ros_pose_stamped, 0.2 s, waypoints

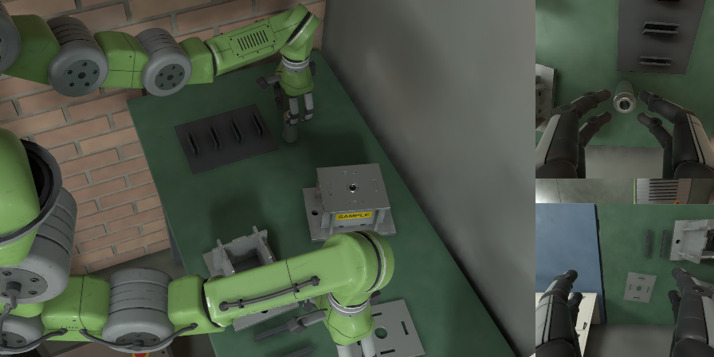R 457 -325 242, 0 0 -100, 0 100 0, 126, tips 18 -74 147, 18 74 147, -18 74 147, -18 -74 147. L 656 274 102, -1 0 -100, 0 100 0, 38, tips 19 27 147, 18 -27 147, -18 -27 147, -18 27 147. Base. Camera 184 -658 1223, 24 55 -80, 92 -39 1
right_pose: {position: {x: 0.4574, y: -0.3250, z: 0.2420}, orientation: {x: 0.000, y: -1.000, z: 0.000, w: 0.001}}
right_gripper: {position: 0.1261}
right_thumb: {thumb_x: 0.0184, thumb_y: -0.0739, thumb_z: 0.1467}
right_index: {index_x: 0.0184, index_y: 0.0737, index_z: 0.1467}
right_middle: {middle_x: -0.0184, middle_y: 0.0737, middle_z: 0.1467}
right_ring: {ring_x: -0.0184, ring_y: -0.0737, ring_z: 0.1467}
left_pose: {position: {x: 0.6559, y: 0.2738, z: 0.1017}, orientation: {x: 0.001, y: -1.000, z: -0.002, w: 0.004}}
left_gripper: {position: 0.0377}
left_thumb: {thumb_x: 0.0188, thumb_y: 0.0267, thumb_z: 0.1468}
left_index: {index_x: 0.0184, index_y: -0.0270, index_z: 0.1466}
left_middle: {middle_x: -0.0184, middle_y: -0.0268, middle_z: 0.1467}
left_ring: {ring_x: -0.0184, ring_y: 0.0271, ring_z: 0.1466}
base: {forward: 0.0000, left: 0.0000, turn_left: 0.000}

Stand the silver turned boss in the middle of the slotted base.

right_pose: {position: {x: 0.4573, y: -0.3248, z: 0.2420}, orientation: {x: 0.000, y: -1.000, z: -0.001, w: 0.001}}
left_pose: {position: {x: 0.6560, y: 0.2746, z: 0.0875}, orientation: {x: 0.001, y: -1.000, z: -0.003, w: 0.001}}
left_thumb: {thumb_x: 0.0188, thumb_y: 0.0268, thumb_z: 0.1467}
left_index: {index_x: 0.0184, index_y: -0.0279, index_z: 0.1466}
left_middle: {middle_x: -0.0184, middle_y: -0.0275, middle_z: 0.1467}
left_ring: {ring_x: -0.0184, ring_y: 0.0271, ring_z: 0.1465}
